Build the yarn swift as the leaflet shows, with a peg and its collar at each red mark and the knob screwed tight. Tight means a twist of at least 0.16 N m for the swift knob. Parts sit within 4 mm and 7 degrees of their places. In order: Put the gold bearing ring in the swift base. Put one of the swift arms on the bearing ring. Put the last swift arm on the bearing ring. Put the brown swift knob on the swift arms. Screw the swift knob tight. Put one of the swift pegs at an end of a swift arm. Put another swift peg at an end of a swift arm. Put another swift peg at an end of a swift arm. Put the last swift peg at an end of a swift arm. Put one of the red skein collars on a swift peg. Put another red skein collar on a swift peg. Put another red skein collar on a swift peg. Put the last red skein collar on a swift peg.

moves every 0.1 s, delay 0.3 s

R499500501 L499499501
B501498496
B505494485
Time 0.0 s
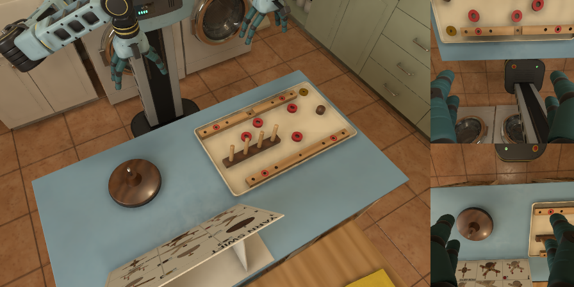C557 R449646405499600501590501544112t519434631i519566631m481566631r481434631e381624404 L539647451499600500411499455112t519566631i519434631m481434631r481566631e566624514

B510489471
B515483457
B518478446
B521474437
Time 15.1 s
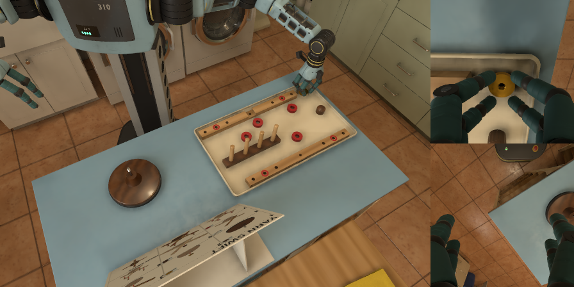C557 R370646383499600501600501492112t519434631i519566631m481566631r481434631e310624416 L591716458500600501586499550023t519521631i519481631m481481631r481519631e530639499

L501495500500480500500
L500495500500479499500
L500494501500479499500e498502502
L500494501500479500500
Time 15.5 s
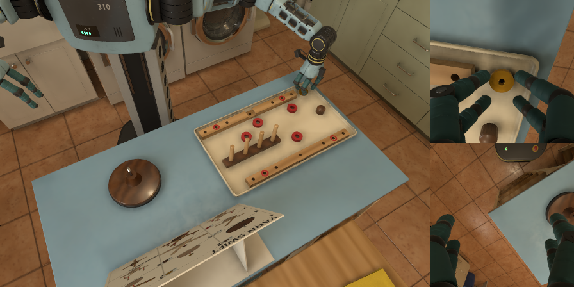C557 R370646383499600501600501492112t519434631i519566631m481566631r481434631e310624416 L591714458500600501578499563029t519523631i519478631m481478631r481522631e530638499

L501494500500479500500
L501495500500479500500
L501495500500479500500
L500495500499480500500
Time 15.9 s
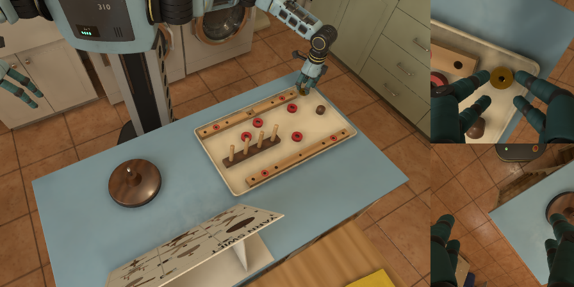C557 R370646383499600501600501492112t519434631i519566631m481566631r481434631e310624416 L591713458500600501561499579029t519523631i519478631m481478631r481523631e529638499

L500496500499484500500
L499497501500488500500
L499498501500493500500
hold
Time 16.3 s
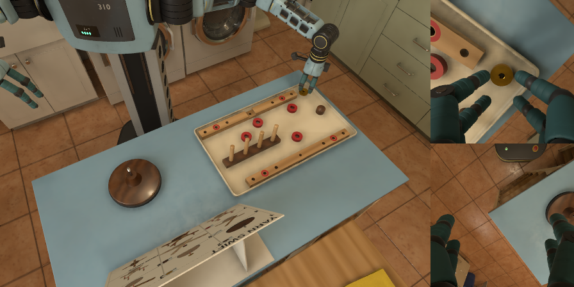C557 R370646383499600501600501492112t519434631i519566631m481566631r481434631e310624416 L592711458500600501539499592029t519523631i519478631m481478631r481523631e530638499

hold
hold
hold
Lt500503501i500497501m500497501r500503501
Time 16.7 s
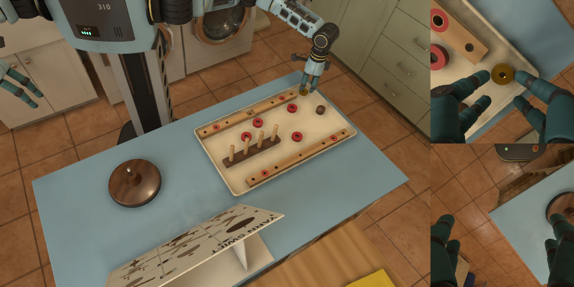C557 R370646383499600501600501492112t519434631i519566631m481566631r481434631e310624416 L592711458500600501532499595029t519523631i519478631m481478631r481523631e530638499

Lt500513503i500487503m500487503r500513503
Lt500528503i500472503m500472503r500528503
Lt500534501i500463500m500462500r500537500
Lt500530497i500467497m500467497r500533497
Lt500519496
hold
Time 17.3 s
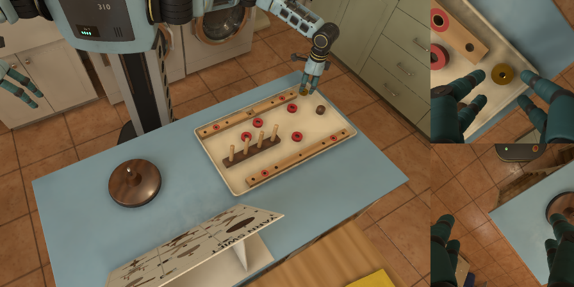C557 R370646383499600501600501492112t519434631i519566631m481566631r481434631e310624416 L592711458500600501531499595063t519541635i519462635m481462635r481538635e530638499

Lt500504499
hold
Lt500487500i500511500m500512500r500489500
Lt500487500m500512500
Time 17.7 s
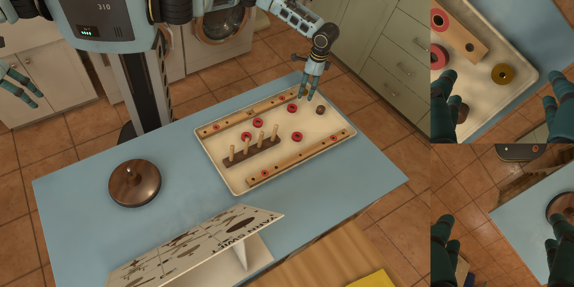C557 R370646383499600501600501492112t519434631i519566631m481566631r481434631e310624416 L592711458500600501531499595112t519566631i519435631m481435631r481565631e530638499

Lt500489500i500511500m500511500r500489500
Lt500489499i500510499m500510499r500490499
Lt500488496i500510499m500511499r500490499
Lt500488493i500510497m500511495r500489497
Lt500484484i500511489m500512488r500488489
